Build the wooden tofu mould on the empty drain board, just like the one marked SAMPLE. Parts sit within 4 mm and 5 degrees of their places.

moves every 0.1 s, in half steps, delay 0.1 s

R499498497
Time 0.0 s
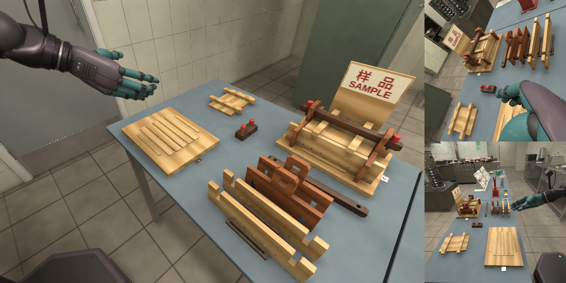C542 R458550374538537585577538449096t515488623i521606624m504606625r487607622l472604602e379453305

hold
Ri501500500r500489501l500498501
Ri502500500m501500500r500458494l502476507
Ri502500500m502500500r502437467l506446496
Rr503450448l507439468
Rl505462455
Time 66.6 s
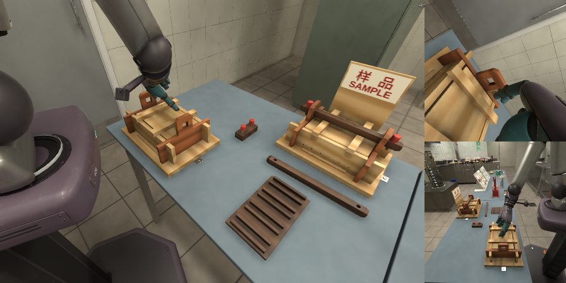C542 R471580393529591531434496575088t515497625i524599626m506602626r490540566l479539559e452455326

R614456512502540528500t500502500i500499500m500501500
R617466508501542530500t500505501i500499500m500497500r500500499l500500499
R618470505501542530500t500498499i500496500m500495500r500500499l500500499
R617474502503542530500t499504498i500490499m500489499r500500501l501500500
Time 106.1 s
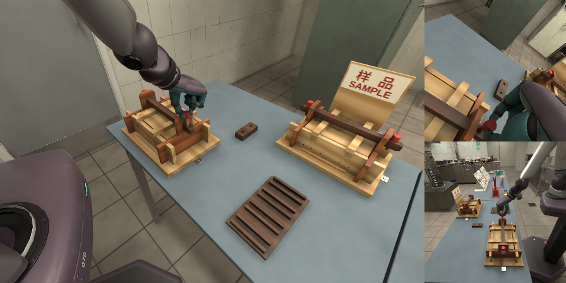C542 R487580370498600505572498570006t515530624i516558625m507545563r490542556l478541551e449456303

R501516498
R501516498
R499516497
R499514497
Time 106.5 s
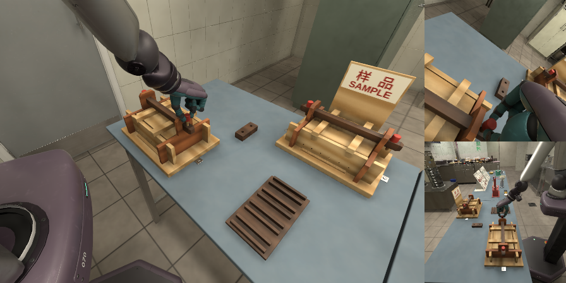C542 R488583370498600505572498570005t516532624i516559626m507545563r490542556l478541551e452457304

R499514497t501508498i502490497
R499514496
R499516496
R499514497
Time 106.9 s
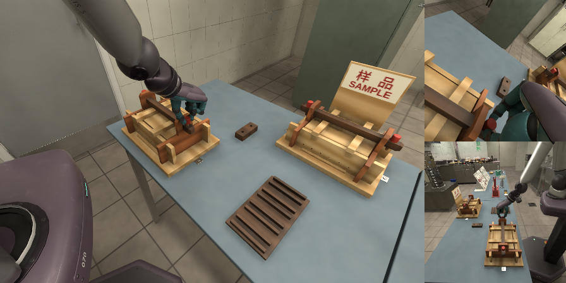C542 R487585370498600505572498570005t516531624i516559626m507545563r490542556l478541551e455458305

R499510497
R498506499
hold
R499498497
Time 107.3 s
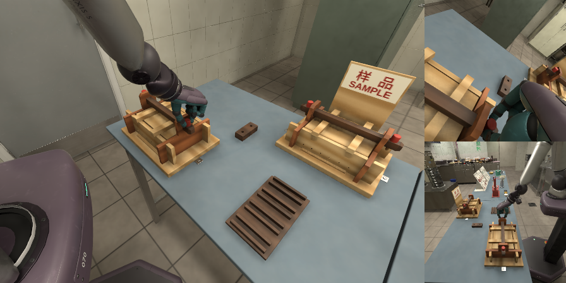C542 R488587370498600505572498570005t516531624i516559626m507545563r490542556l478541551e456458306

hold
hold
hold
hold
hold
